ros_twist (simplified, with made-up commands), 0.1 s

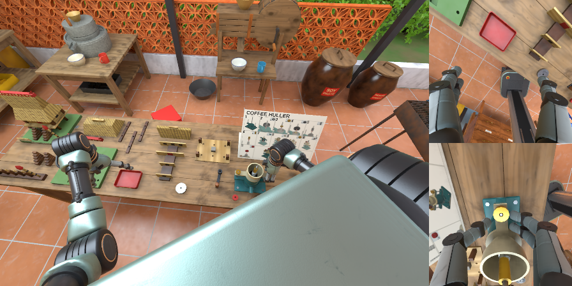R 286 -411 893, 0 -1 -100, -84 54 -1, 31, tips 0 -25 146, 12 23 147, -12 23 146. L 541 233 1014, 0 1 -100, 0 -100 -1, 126, tips 0 75 145, 12 -74 147, -12 -74 147. Base. Head -26 57. Camera 107 -42 1680, 49 -23 -84, -44 -90 -1

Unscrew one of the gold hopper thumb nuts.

right_twist: {linear: {x: 0.015, y: 0.007, z: -0.002}, angular: {x: 0.00, y: 0.00, z: 0.00}}
right_gripper: {position: 0.030}
right_thumb: {thumb_x: 0.000, thumb_y: 0.000, thumb_z: 0.000}
right_index: {index_x: 0.000, index_y: 0.000, index_z: 0.000}
right_middle: {middle_x: 0.000, middle_y: 0.000, middle_z: 0.000}
left_twist: {linear: {x: 0.017, y: 0.007, z: -0.011}, angular: {x: 0.00, y: 0.00, z: 0.00}}
left_gripper: {position: 0.126}
left_thumb: {thumb_x: 0.000, thumb_y: 0.000, thumb_z: 0.000}
left_index: {index_x: 0.000, index_y: 0.000, index_z: 0.000}
left_middle: {middle_x: 0.000, middle_y: 0.000, middle_z: 0.000}
cmd_vel: {linear: {x: 0.005, y: 0.004}, angular: {z: -0.01}}
head: {pan: 0.00, tilt: 0.00}
